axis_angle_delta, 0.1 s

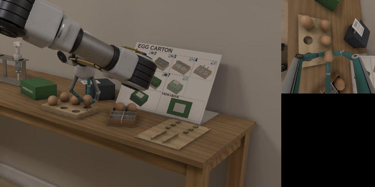R 620 3 62, 44 25 -86, 77 -59 23, 34, tips 0 -22 199, 22 12 200, -21 12 199. Base. Camera -710 -970 553, 85 46 -27, 49 -87 5

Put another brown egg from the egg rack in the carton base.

position: 0.1 -0.9 4.6; rotation: -0.11 0.60 -0.79 1.9; gripper: 2.0; thumb: 0.0 1.0 -0.2; index: -1.5 -0.8 -0.5; middle: 1.4 -0.8 -0.4
